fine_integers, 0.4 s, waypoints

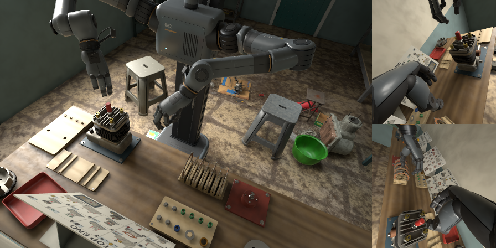R 534 -104 313, 0 0 -100, 64 77 0, 30, tips 17 23 124, 26 70 125, 6 70 125, -13 40 66. L 505 143 243, 0 0 -100, -83 56 0, 47, tips 17 -15 124, 26 -78 125, 6 -78 125, -13 -40 66. Base. Camera 1014 399 832, -65 -24 -72, -43 90 9
53365,-10448,31268,-10737,-29510,61,3021,1676,2326,12367,2562,7008,12493,560,6985,12452,-1313,4046,6642,50547,14350,24293,14641,-27769,-13,4722,1651,-1473,12362,2641,-7845,12489,560,-7844,12480,-1310,-4012,6620,0,0,0

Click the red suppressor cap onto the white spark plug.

done
